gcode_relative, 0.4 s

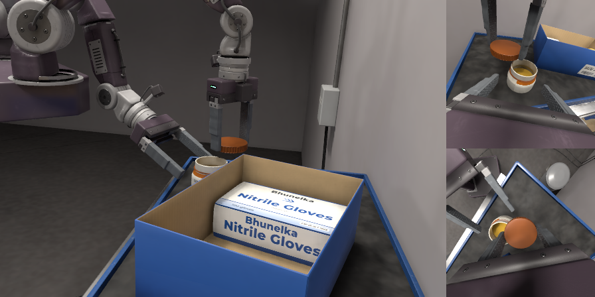R 395 -399 1064, 1 0 -100, 99 11 1, 76. L 320 -362 1011, 37 -79 -49, -90 -43 0, 110. Camera -168 -1120 1338, 57 76 -30, 81 -59 5

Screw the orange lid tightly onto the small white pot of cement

T1 G91 G1 X-50.5 Y-5.6 Z-3.7 A0.4 B0.2 C-5.3 S65.9
T2 G91 G1 X-0.5 Y-0.1 Z0.1
